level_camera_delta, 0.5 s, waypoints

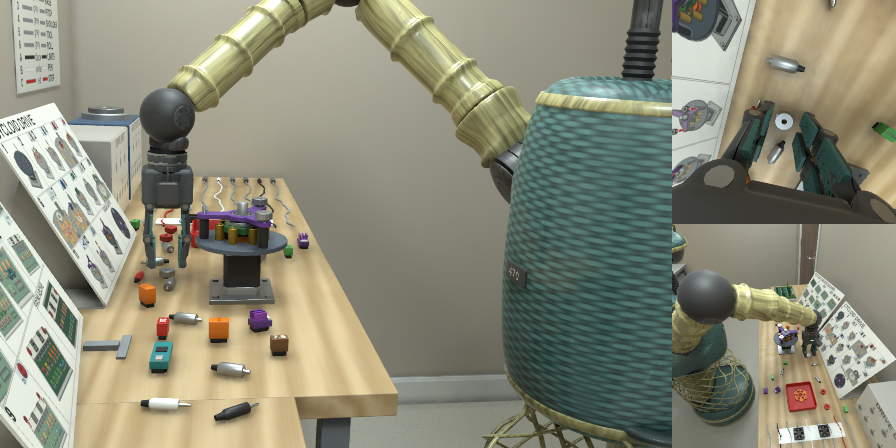R -267 334 1122, -1 100 0, 97 1 25, 36. Camera 375, 1 23 97, 100 -5 0

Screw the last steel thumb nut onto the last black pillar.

R500523499500499500500
